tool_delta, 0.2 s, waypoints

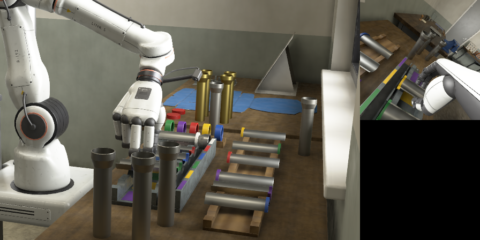R -60 433 1387, 0 100 0, -22 0 -98, 36, tips 21 36 176, 33 93 178, 9 93 178, -14 61 79, -32 59 72. Camera 495, 1 23 97, 100 -5 0

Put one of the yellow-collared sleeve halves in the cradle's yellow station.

R500501502500500501485t500514497i499493498m500493497r500500500l501500500
